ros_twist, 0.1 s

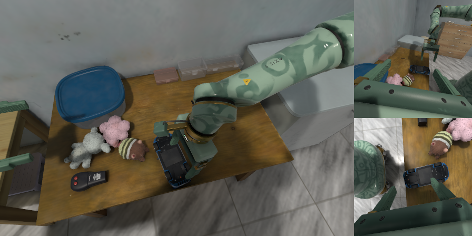R 478 -69 141, -6 29 -96, 98 17 -1, 90. L 550 236 294, 19 -95 -24, -98 -17 -9, 110. Camera 317 -16 608, 51 -13 -85, -24 -97 0

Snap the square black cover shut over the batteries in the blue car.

finished: true
